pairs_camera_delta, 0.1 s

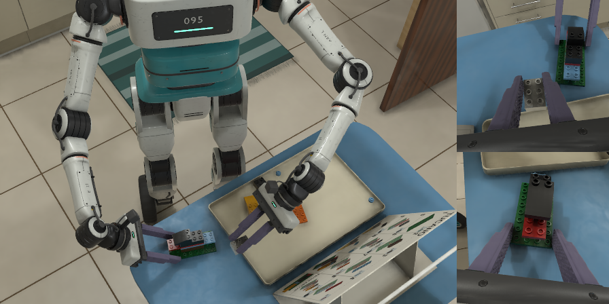R -152 261 1573, 69 25 68, 24 80 -55, 62. L 25 236 1500, -67 67 32, -49 -72 49, 30. Base. Camera 1462, 3 -57 -82

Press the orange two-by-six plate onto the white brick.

R: position x=+0 y=+1 z=+3 rotation rx=-0.1 ry=-0.2 rz=+0.1 grip=-10 | L: position x=-44 y=-24 z=+2 rotation rx=-0.2 ry=+4.1 rz=+6.6 grip=-10
